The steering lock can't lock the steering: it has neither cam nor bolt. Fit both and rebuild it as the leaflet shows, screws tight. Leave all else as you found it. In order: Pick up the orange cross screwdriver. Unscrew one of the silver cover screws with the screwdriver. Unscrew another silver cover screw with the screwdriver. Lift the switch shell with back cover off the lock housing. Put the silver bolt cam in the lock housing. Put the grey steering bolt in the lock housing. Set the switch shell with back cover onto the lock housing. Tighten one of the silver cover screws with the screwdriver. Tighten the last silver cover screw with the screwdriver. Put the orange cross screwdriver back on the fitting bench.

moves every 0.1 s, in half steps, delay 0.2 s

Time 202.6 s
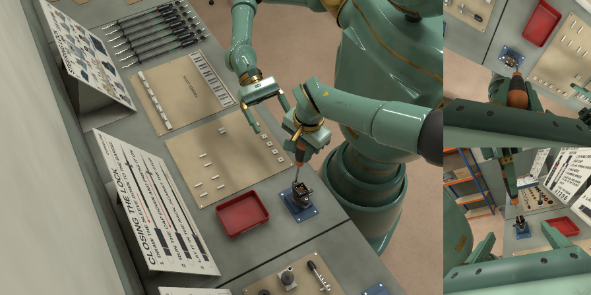C555 R525733426542535416411500455095e513708544 L539725397499600500439500579029e582640348

L500504500500618500500
L500504500500618500500
L502504500500618500500
L500504500500618500500
L500504502500618500500
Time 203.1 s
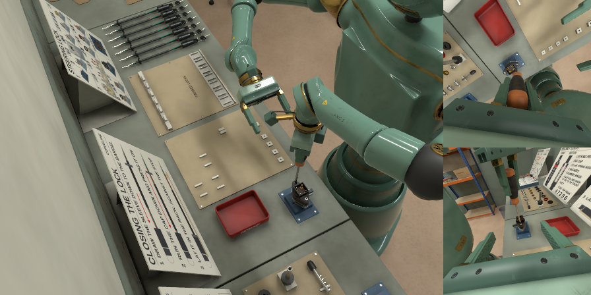C555 R525733426542535416411500455095e513708544 L539725396500600500542500591029e580654340

L500504502500618500500
L500504500500616500500
L500504500500616500500e491556491
L500504500500618500500
L500502502500618500500
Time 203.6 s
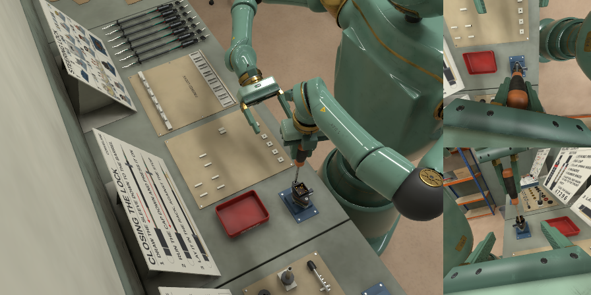C555 R525733426542535416411500455095e513708544 L538726396500600500600500505029e577666336

L502502502500618500500
L502502502500618500500
L500502502500618500500e494558498
L500502502502616500500
L500502502502616500500
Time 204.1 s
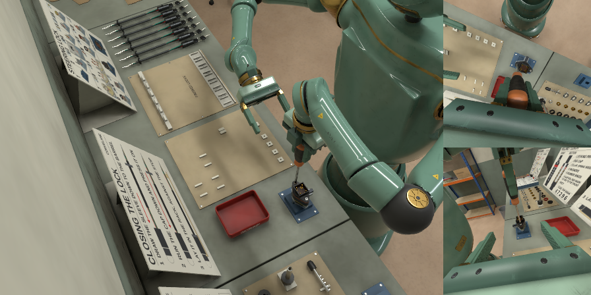C555 R525733426542535416411500455095e513708544 L539726396500600499550499414029e575679336

L502502502502618500500
L502500502500610500500e495550510
L502492502500570500500
L500486502502518500500
L500488502502456500500
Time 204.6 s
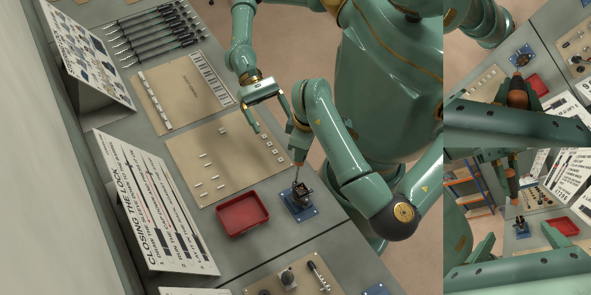C555 R525733426542535416411500455095e513708544 L539726396500600498453499412029e573691337

L500494500500408500500
L500498498500390500500
L502498498500386500500
L502498500500384500500e508454495
L500498500500384500500
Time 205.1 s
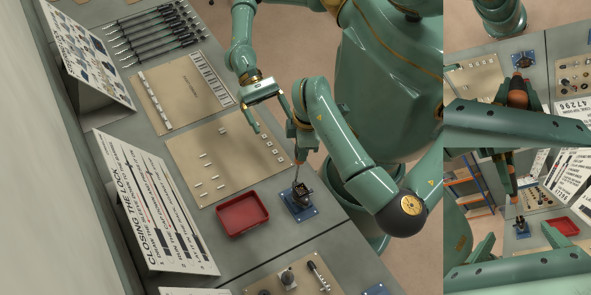C555 R525733426543535416411500455095e513708544 L538724396500600499514499401029e574684336

L500498500500384500500
L502498500500384500500
L502498500500386500500
L502498500500384500500e508460503
L502498500500384500500
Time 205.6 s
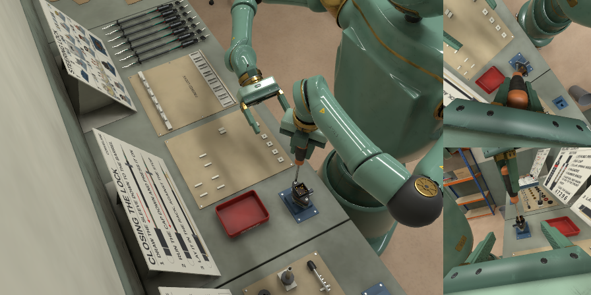C555 R525733426543535416411500455095e513708544 L539724396500600499594500466029e576671336

L502498500500386500500
L502498500500386500500
L502498500500384500500
L502498500500384500500
L500498500500384500500
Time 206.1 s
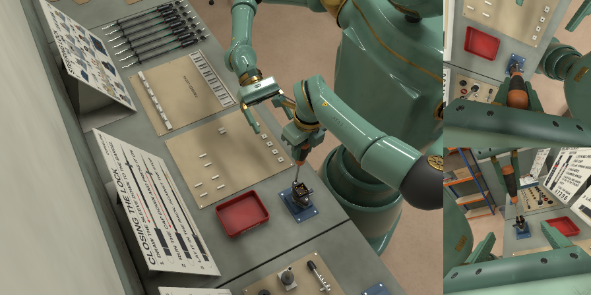C555 R525733426543535416411500455095e513708544 L539724396500600499574501568029e579659338

L500500500500384500500
L502500500500384500500
L502498500500384500500
L500498500500386502500
L500498500500386502500
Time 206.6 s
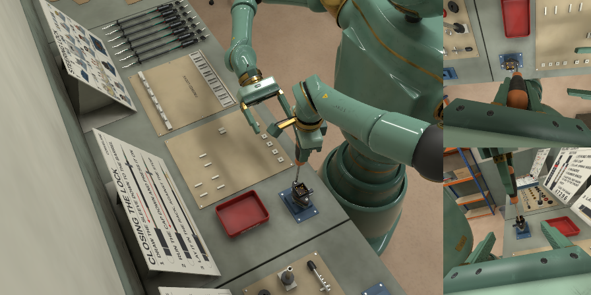C555 R525733426543535416411500455095e513708544 L539724396500600499474501596029e581646344

L502498500500392500500e508468525
L502498500500432500500
L500498500500476500500
hold
hold
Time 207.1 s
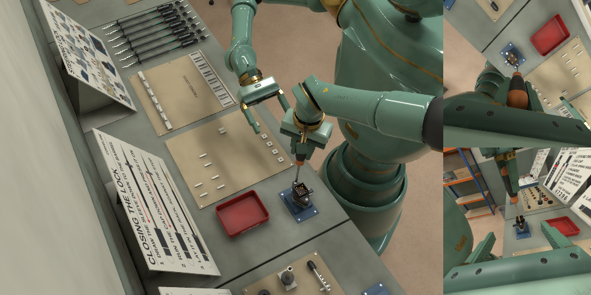C555 R525733426543535416411500455095e513708544 L539724397500600499411500545029e583636351

L502500500500502500500
L502504500502504500500
L500508500
L500510500500508500500
L502506500500548502500
L502504502500592502500
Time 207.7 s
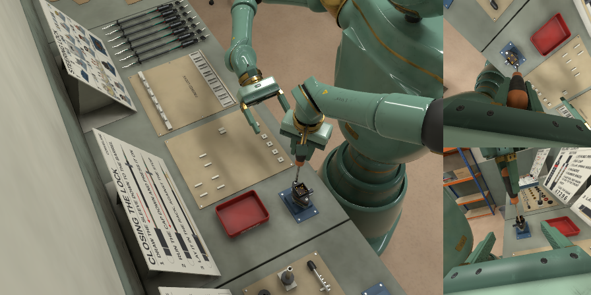C555 R525733426542535416411500455095e513708544 L539725396500600500411500546029e583637351

L500504500500614500500
L500504500500618500500
L500504500500620500500
L500502500500620500500
L500502500500618500500
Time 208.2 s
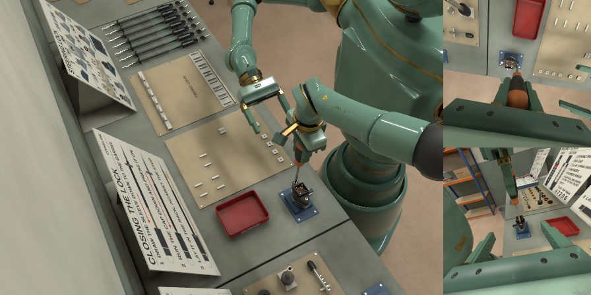C555 R525733426542535416411500455095e513708544 L539726396500600500469500595029e581646344

L500502502500618500500
L500502502500620500500
L500502502502618502500
L500502500502618502500e495558482
L502502500502618500500
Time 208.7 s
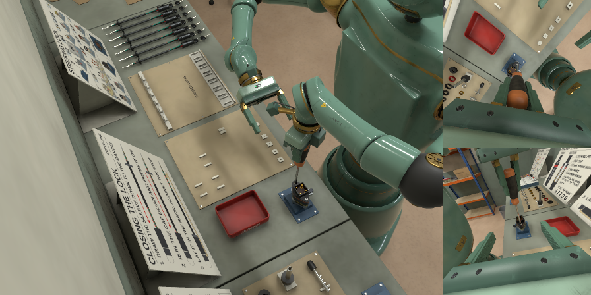C555 R525733426542535416411500455095e513708544 L538726396500600499571500570029e578659338

L500502502500618500500
L500500502500620502500
L500500502502620502500e494556495
L500500502502618502500
L500500502502616502500
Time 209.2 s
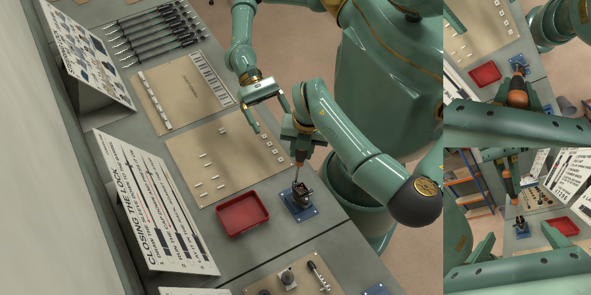C555 R525733426542535416411500455095e513708544 L538726396500600499595500468029e576672336

L502500504500618502500e494554502
L502500504500618502500
L500500502502618500500
L500500502502616500500
L500500502502618502500
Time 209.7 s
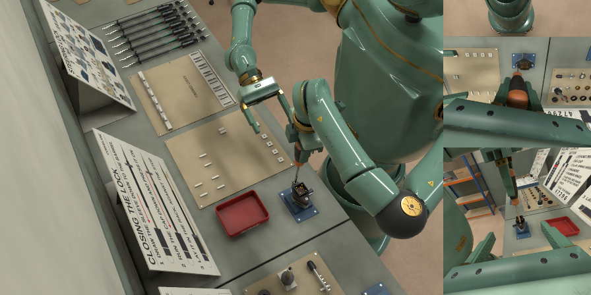C555 R525733426542535416411500455095e513708544 L539726396500600499514499401029e574686336

L502500502502618502500e500522504
L500500502502614502500e502506500
L500500502502596502500
L500500502502576500500e500508500
L500500502502566500500
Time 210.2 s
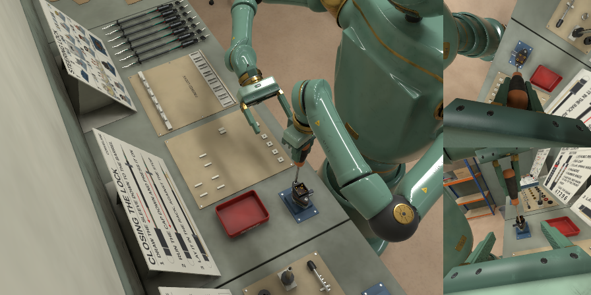C555 R525733426542535416411500455095e513708544 L539726396500600499419499441029e574692337

L502498502502564502500
L502498502502564502500
L500500504502560502500
L500500504502540502500
hold
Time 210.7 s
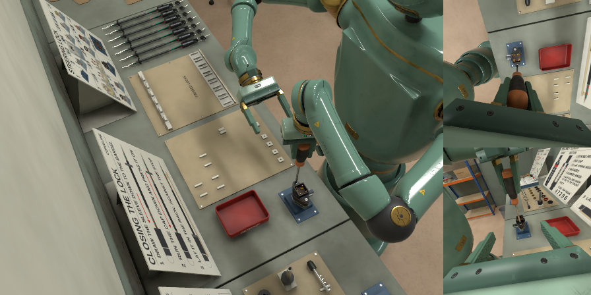C555 R525733426542535416411500455095e513708544 L539726396500600499400500499029e573695338

hold
hold
hold
hold
L500500502502494500500
L500498502502486500500
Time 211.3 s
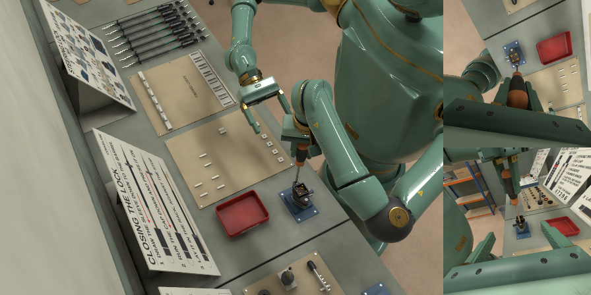C555 R525733426542535416411500455095e513708544 L539726396500600499401500515029e573697339

L500490502
L500482502502488502500
L502486500502450500500
L502494500500408500500
L500498500500390500500
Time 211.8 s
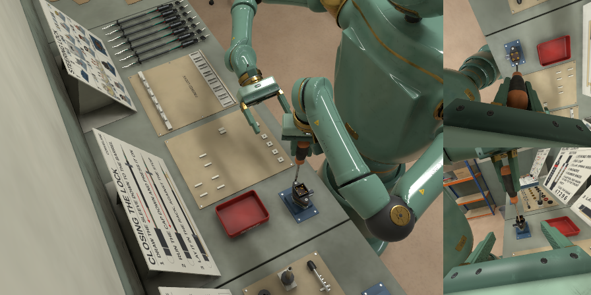C555 R525733426542535416411500455095e513708544 L539724397500600500400500502029e573695338

L500498500500386500500e507458491
L500498500502384500500
L500498500502384500500
L500500500500384498500
L500498500500386498500
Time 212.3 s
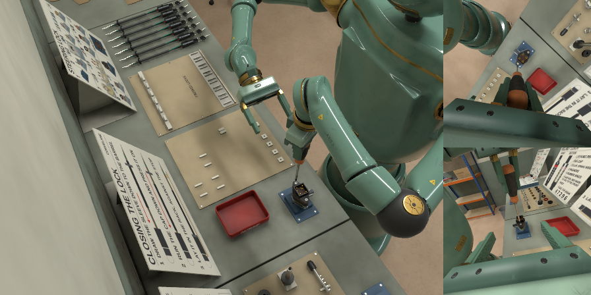C555 R525733426543535416411500455095e513708544 L539724397500600500448500414029e575683336

L500498500500386500500
L502498498500384500500
L502498498500384498500
L502498500500384498500
L500498502500384498500
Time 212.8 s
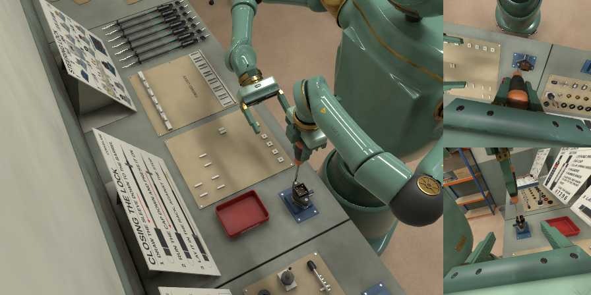C555 R525733426543535416411500455095e513708544 L538724396500600500552500414029e577670336

L500498500500386500500
L502498498500386500500
L502498500500384498500
L502498500500384498500
L500498500500384500500
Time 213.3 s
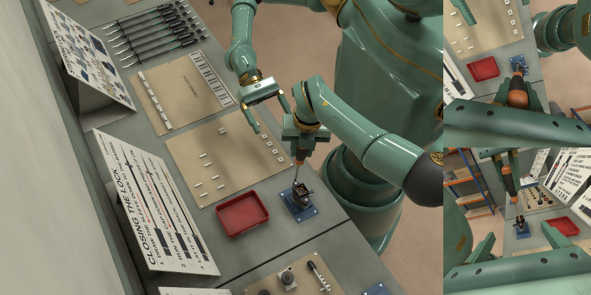C555 R525733426543535416411500455095e513708544 L538724396500600500600500506029e579657338

L502498500500386500500
L502498500500386500500
L502498500500392500500
L502498498500408500500
L502500498500444500500
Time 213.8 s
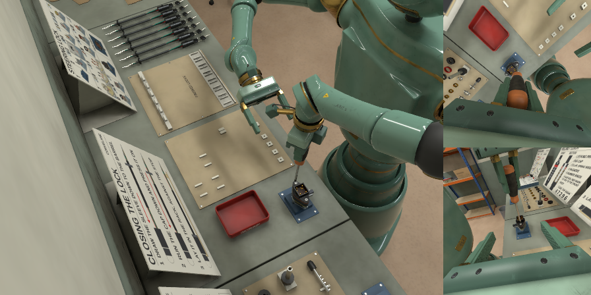C555 R525733426543535416411500455095e513708544 L538724396499600500542500591029e582644345

hold
hold
hold
L502498502500500498500
L504498502
L504502502
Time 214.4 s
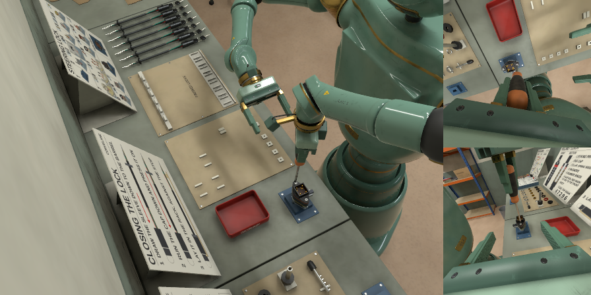C555 R525733426543535416411500455095e513708544 L539724396499600500509500600029e583639348

L502506500
L502510500
L500510500500506500500
L500506500500538500500
L502504500502572500500
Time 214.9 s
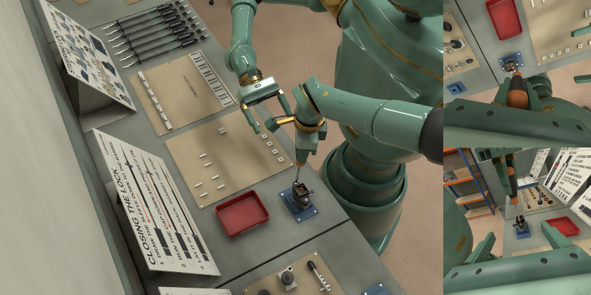C555 R525733426542535416411500455095e513708544 L539725396500600500509500600029e582640348

L502504500502592500500
L500504500502592500500
L500504500502560500500
hold
hold
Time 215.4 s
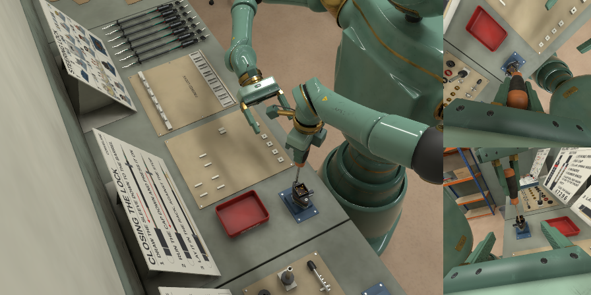C555 R525733426542535416411500455095e513708544 L539726396501600500562500579029e581647343

L502504502500508500500
L502504502500506500500
L502504502500496500500
L502502500500486500500
L502494500502488500500
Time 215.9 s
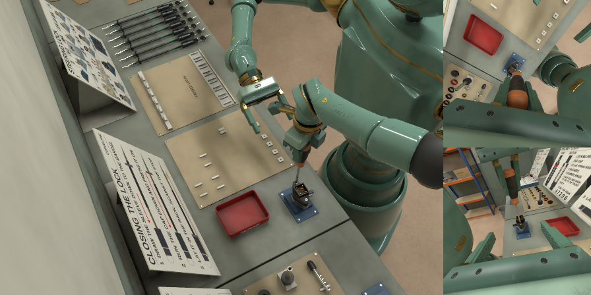C555 R525733426542535416411500455095e513708544 L539726396500600500568500573029e580648343

L500486500502502500500
L500482502500542500500
L500486502500584500500e497524486
L500490500500602500500e495534482
L500490498500604502500e495534484
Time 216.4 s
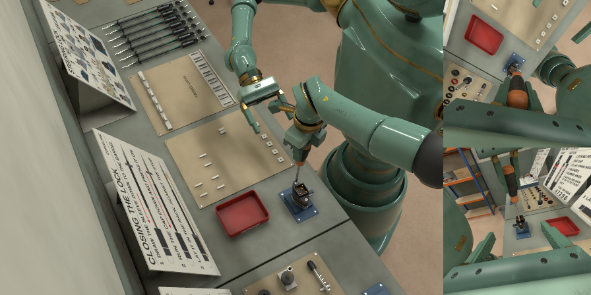C555 R525733426542535416411500455095e513708544 L539723396500600500573500569029e581648342

L500488500500606502500e493536487
L500488502500606500500
L498490502500606500500
L498490500502606502500
L500490502502606502500
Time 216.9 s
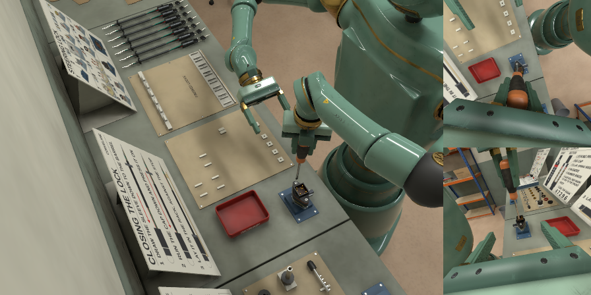C555 R526733426542535416411500455095e513708544 L539721396501600500598499478029e579658338

L502490502500598500500
L500494502498562500500
L500498502500522500500
hold
hold
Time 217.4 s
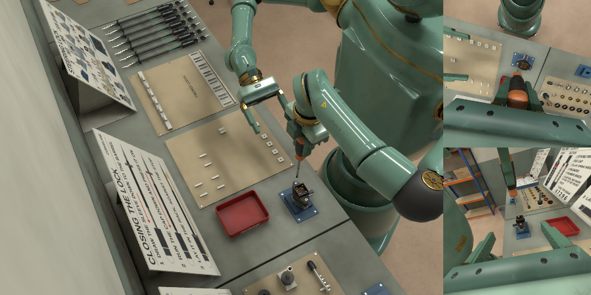C555 R525733426542535416411500455095e513708544 L538719396501600500547500411029e577667336

R512486475487500491465
R524474450475500484500
R531468433466500481500
R534468427466500481500
R532474431473500484500
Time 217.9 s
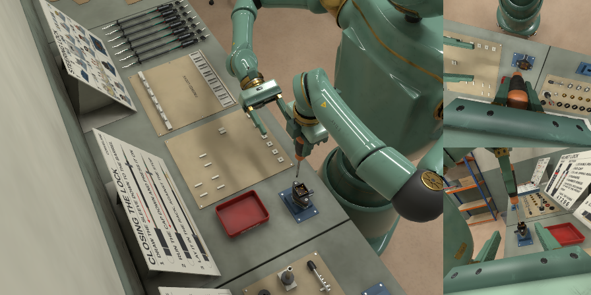C555 R528731421544524414411501454060e513713541 L538719396501600500546500411029e577667336

R531480437479500490500
R528488446487502493500 L500498500
R526492452494502497500
R524496456
R521496462
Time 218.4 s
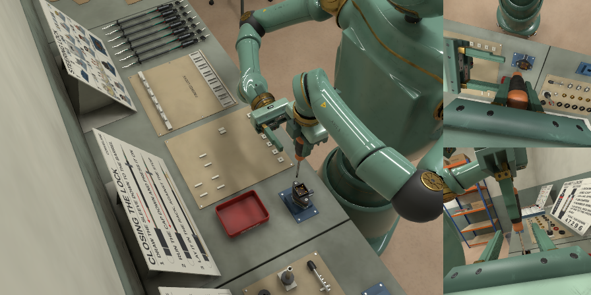C555 R536724403546499411411502454060e514729525 L538719396501600500546500411029e577667336

R512498477
hold
hold
hold
R502500502500500500460
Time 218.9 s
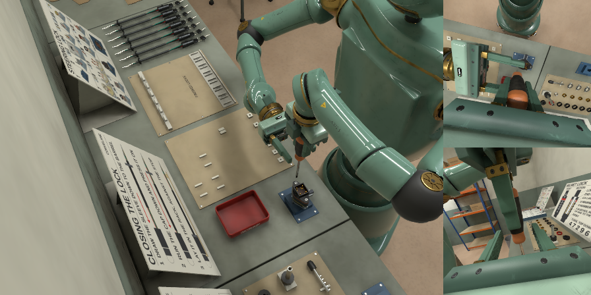C555 R540724395546498411411502454060e512730517 L538719396501600500546500411029e577667336

R502500500500500500460
R500500500500500500460
R502498502500500500490
R502498502500500500490
R502498502500498500490
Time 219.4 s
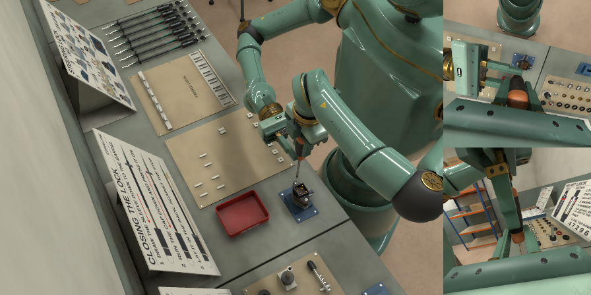C555 R540724395545498411411502455027e512730517 L538719396501600500546500411029e577667336

R502500500
hold
R502500502500500500500
R502498502
hold
hold
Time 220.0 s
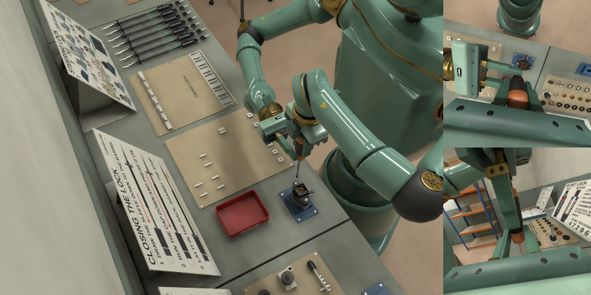C555 R540724395546498411411502454027e512730517 L538719396501600500546500411029e577667336

L500500500500500502535
hold
hold
hold
L502486500
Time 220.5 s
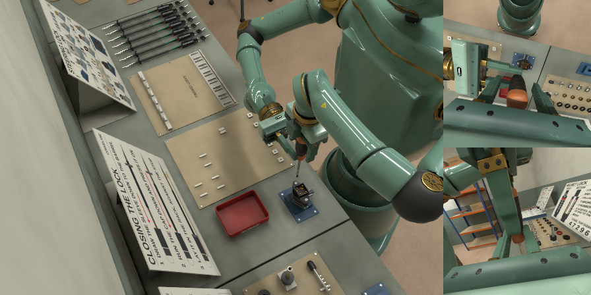C555 R540724396546498411411502454027e512730517 L538719396500600501546500411064e577667336

L502460500
L502434500
L502414500
L509416483498500498500
L524438454
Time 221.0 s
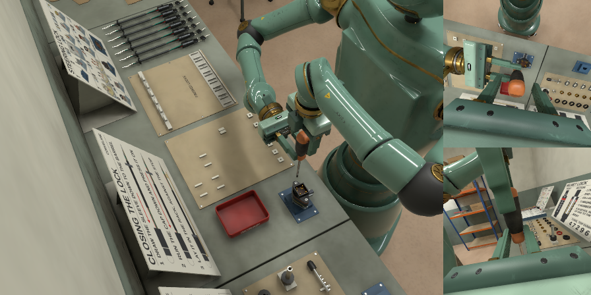C555 R540724395546498411411502454027e512730517 L538708396500600501546501411064e579662337

R493502513506500503500 L536464429
R479506536519500510500 L543482414
R463510567536500519500 L540492422
R446514597550500526500 L531498441
R435516614557498529500 L521500464
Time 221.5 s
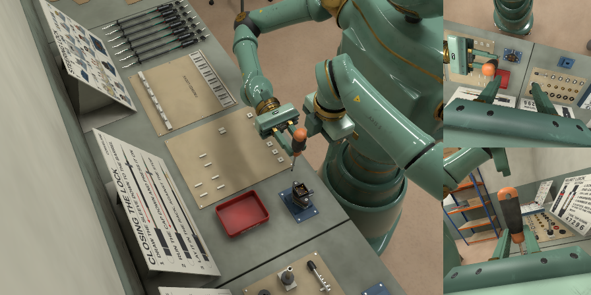C555 R537725401546509411411502454027e509724521 L546696381500600501546501411064e592654330

R432518620561498531500e506382572 L511500483
R430520620559500531500e517406561
R428520622555500530500e524432552
R428524622550500524500e528454546
R427526618544500520500
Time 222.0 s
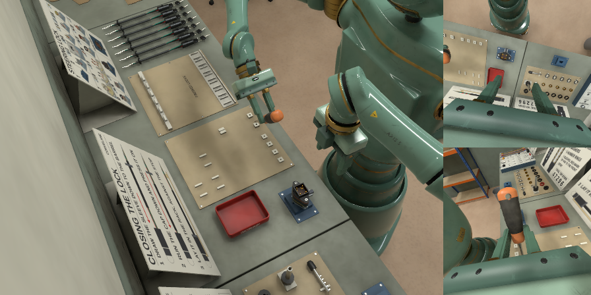C555 R519730431535562430411500455027e507692541 L550696374501600500545500411064e600656325

R429528618536500517500
R431532618529502514500
R438534620527502512500
R444534621527500510500
R452534626525500510500
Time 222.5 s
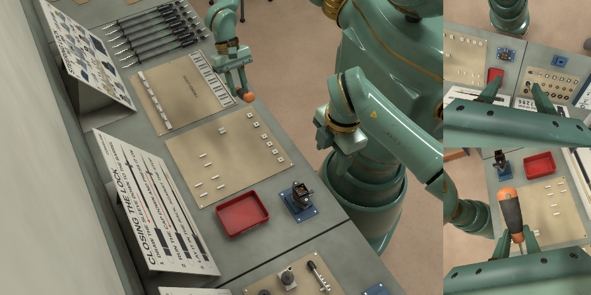C555 R500738463522586454410500456027e517686554 L550696374501600500546500411064e600656325

R460534630525502510500
R471532631525502510500
R477532632525502512500
R485530636523502510500
R493528635523502510500
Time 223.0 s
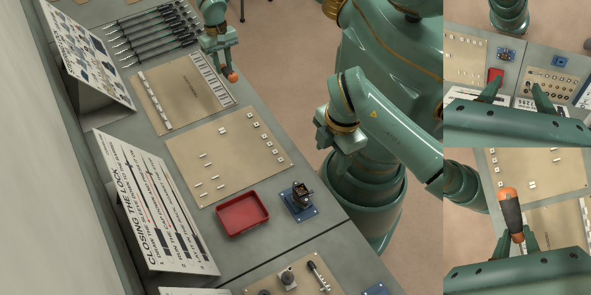C555 R489747497513596474410500457027e529686564 L550696374501600500546500411064e600656325

R499534631523500510500e557502529
R500542618521500508500e548504522
R500554592517500507500e531504513
R501568560510500503500e508504505
R503572532506500502500
